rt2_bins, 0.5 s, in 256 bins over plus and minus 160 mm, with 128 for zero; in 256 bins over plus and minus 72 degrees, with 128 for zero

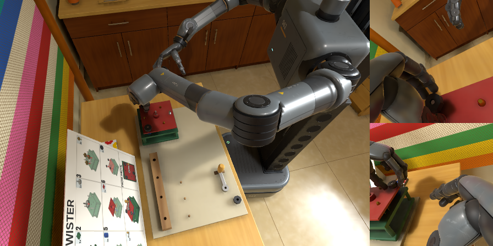R 526 -115 115, -9 80 -60, 100 9 -3, 96, tips 17 -13 122, 29 106 123, 6 107 125, -18 107 121. L 633 56 115, 0 1 -100, -44 90 1, 33, tips 17 -22 124, 26 -72 125, 6 -72 125, -13 -41 67. Base. Camera 508 615 827, -4 -55 -84, -100 4 2

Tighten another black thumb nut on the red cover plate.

0 128 128 128 128 128 128 0 128 128 128 128 128 128 128 128 128 128 128 128 127 128 127 128 128 174 166 128 128 128 128 128 128 128 128 128 128 128 128 128 128 128
